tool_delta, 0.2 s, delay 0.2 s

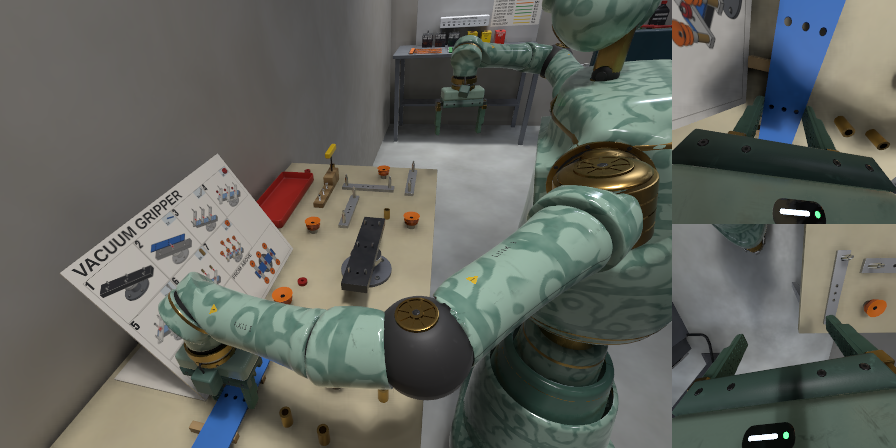R 343 384 1054, 0 100 0, -100 0 4, 110. L -204 541 327, 0 100 1, 97 0 -26, 53. Base. Camera 566, -4 55 83, 100 7 0

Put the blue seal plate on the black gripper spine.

R500500500 L526506453500500500490 B500500500
